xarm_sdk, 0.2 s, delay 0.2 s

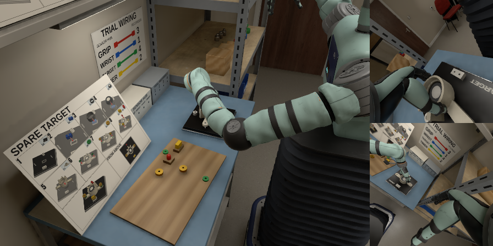R 267 -183 434, -34 7 -94, 92 -19 -34, 81, tips 13 -10 103, 18 89 104, 3 90 105. L 472 -24 70, 1 -4 -100, 24 97 -3, 63, tips 13 -4 105, 20 -79 106, 5 -79 105. Base. Camera 274 894 712, 26 -75 -61, -95 -32 0
right.set_servo_cartesian([266.8, -183.2, 433.6, -159.8, -0.1, 78.2])
right.set_gripper_position(850)
right.move_thumb(12.6, -10.4, 103.3)
right.move_index(17.8, 89.1, 104.2)
right.move_middle(3.4, 89.6, 105.2)
left.set_servo_cartesian([472.3, -23.9, 69.7, -178.2, 1.0, 165.9])
left.set_gripper_position(660)
left.move_thumb(12.7, -3.8, 104.9)
left.move_index(20.3, -78.6, 105.7)
left.move_middle(5.4, -79.4, 105.1)
base.move(0.0, 0.0, 0.0)

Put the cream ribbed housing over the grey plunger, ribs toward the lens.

right.set_servo_cartesian([266.5, -183.3, 433.6, -159.9, 0.0, 78.2])
right.move_thumb(12.6, -10.2, 103.3)
right.move_index(17.8, 89.0, 104.3)
right.move_middle(3.4, 89.4, 105.3)
left.set_servo_cartesian([471.9, -24.0, 60.7, -178.0, 1.2, 165.9])
left.set_gripper_position(507)
left.move_thumb(13.8, -23.3, 103.8)
left.move_index(19.6, -69.3, 106.4)
left.move_middle(5.4, -70.1, 104.5)
